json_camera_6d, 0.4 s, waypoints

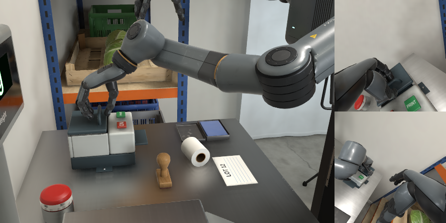R -18 -268 975, 0 91 40, -99 6 -14, 96, tips 17 -13 122, 29 106 124, 6 107 125, -18 107 121. L -176 -3 884, -8 92 39, 99 2 17, 25, tips 17 -26 124, 25 -67 124, 6 -68 124, -14 -66 121. Camera 482, 0 -91 -40
{"right": {"position": [-0.018, -0.268, 0.975], "rotation": [0.153, 0.400, -0.904, -0.988, 0.061, -0.140], "gripper": 0.096, "thumb": [0.017, -0.013, 0.122], "index": [0.029, 0.106, 0.124], "middle": [0.006, 0.107, 0.125], "ring": [-0.018, 0.107, 0.121]}, "left": {"position": [-0.176, -0.003, 0.884], "rotation": [-0.148, -0.401, 0.904, 0.986, 0.015, 0.168], "gripper": 0.025, "thumb": [0.017, -0.026, 0.124], "index": [0.025, -0.067, 0.124], "middle": [0.006, -0.068, 0.124], "ring": [-0.014, -0.066, 0.121]}}

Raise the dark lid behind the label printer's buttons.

{"right": {"position": [-0.018, -0.268, 0.975], "rotation": [0.153, 0.399, -0.904, -0.988, 0.061, -0.140], "gripper": 0.096, "thumb": [0.017, -0.013, 0.122], "index": [0.029, 0.106, 0.124], "middle": [0.006, 0.107, 0.125], "ring": [-0.018, 0.107, 0.121]}, "left": {"position": [-0.176, -0.003, 0.885], "rotation": [-0.147, -0.401, 0.904, 0.986, 0.016, 0.168], "gripper": 0.014, "thumb": [0.017, -0.032, 0.124], "index": [0.025, -0.061, 0.124], "middle": [0.006, -0.061, 0.124], "ring": [-0.014, -0.058, 0.121]}}
